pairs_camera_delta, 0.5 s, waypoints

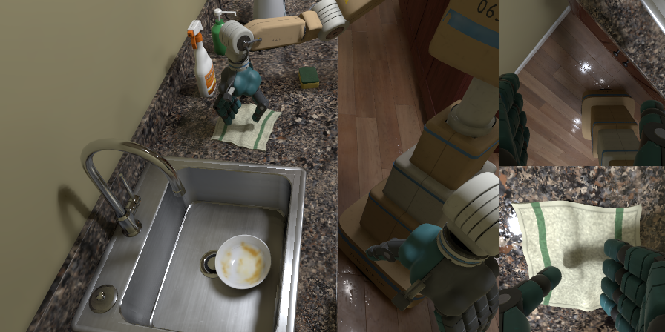R -18 -176 1084, 6 63 77, -94 -22 26, 56, tips 0 -42 180, 43 39 184, 14 39 184, -14 39 184, -43 39 184. L 300 224 583, 8 64 77, -58 -60 56, 156, tips 0 97 180, 43 -93 183, 14 -93 183, -14 -93 183, -43 -93 183. Camera 1650, -8 -64 -77

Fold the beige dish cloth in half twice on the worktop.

R: position x=+3 y=+18 z=+26 grip=-1 thumb thumb_x=+0 thumb_y=-1 thumb_z=+0 index index_x=+0 index_y=+0 index_z=+0 middle middle_x=+0 middle_y=+0 middle_z=+0 ring ring_x=+0 ring_y=+0 ring_z=+0 little little_x=+0 little_y=+0 little_z=+0 | L: position x=+0 y=+0 z=+0 rotation rx=+0.0 ry=-0.1 rz=+0.1
